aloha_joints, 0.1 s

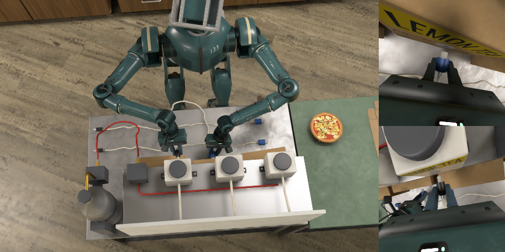R joints 102 40 -83 99 -94 85 -117, 531 -140 221, 37 13 -92, -3 -99 -16, 18. L joints 94 27 -106 102 70 -55 86, 508 17 46, 37 -28 -89, -2 -96 29, 26. Torso joints 314. Base. Camera 1005 -98 1804, -35 1 -94, 10 100 -2
[1.640, 0.467, -1.842, 1.781, 1.228, -0.960, 1.495, 0.24, 1.772, 0.700, -1.446, 1.730, -1.638, 1.484, -2.040, 0.17, 0.314, 0.000, 0.000, 0.000]

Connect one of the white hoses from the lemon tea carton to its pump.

[1.648, 0.458, -1.855, 1.753, 1.247, -0.943, 1.473, 0.00, 1.770, 0.693, -1.448, 1.704, -1.641, 1.479, -2.060, 0.00, 0.315, 0.000, 0.000, 0.000]
